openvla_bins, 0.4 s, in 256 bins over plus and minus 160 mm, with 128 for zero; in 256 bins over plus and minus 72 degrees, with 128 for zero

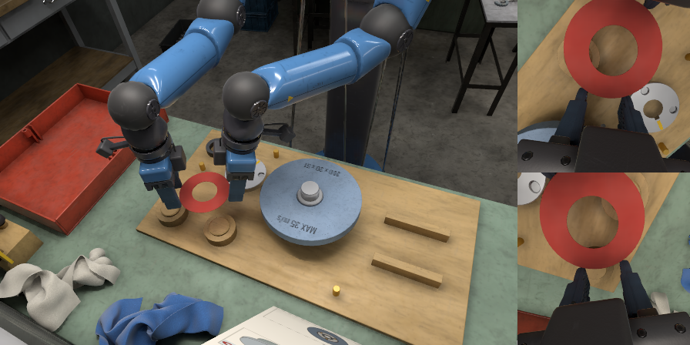R -171 42 732, 10 65 76, 11 75 -65, 40. L -48 28 738, -13 66 74, -12 -75 65, 40. Base. Camera 1526, -10 -64 -76

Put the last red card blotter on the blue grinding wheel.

187 114 103 128 130 127 109 188 113 103 129 133 124 109 128 128 128
